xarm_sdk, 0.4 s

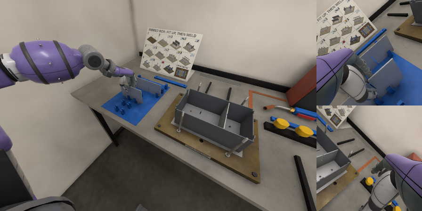R 490 -251 251, 0 0 -100, 96 30 0, 72, tips 15 -12 123, 16 105 124, 6 44 74, -10 40 66. L 491 408 91, 5 -1 -100, -98 20 -6, 21, tips 15 -29 124, 21 -65 125, 4 -65 125, -12 -66 122. Base. Camera 172 42 433, 60 36 -71, 52 -85 0
right.set_servo_cartesian([489.6, -250.9, 251.1, 179.9, 0.0, 107.2])
right.set_gripper_position(633)
right.move_thumb(15.3, -12.1, 123.1)
right.move_index(15.5, 105.3, 123.9)
right.move_middle(6.0, 43.6, 74.4)
right.move_ring(-9.8, 40.4, 66.1)
left.set_servo_cartesian([491.4, 408.2, 91.1, -176.8, -0.1, -101.3])
left.set_gripper_position(186)
left.move_thumb(15.1, -28.8, 124.1)
left.move_index(21.4, -65.0, 125.0)
left.move_middle(3.8, -64.8, 125.1)
left.move_ring(-12.1, -65.6, 121.9)
base.move(0.0, 0.0, 0.0)

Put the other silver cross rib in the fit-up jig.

right.set_servo_cartesian([489.4, -251.2, 251.1, 179.9, 0.0, 107.2])
right.set_gripper_position(628)
right.move_thumb(15.6, -11.3, 123.3)
right.move_middle(6.0, 43.6, 74.3)
right.move_ring(-9.8, 40.5, 66.1)
left.set_servo_cartesian([491.3, 408.3, 91.2, -176.8, -0.1, -101.1])
left.set_gripper_position(104)
left.move_thumb(15.1, -33.8, 124.1)
left.move_index(21.4, -61.0, 125.0)
left.move_middle(3.8, -59.8, 125.1)
left.move_ring(-12.1, -59.6, 121.9)
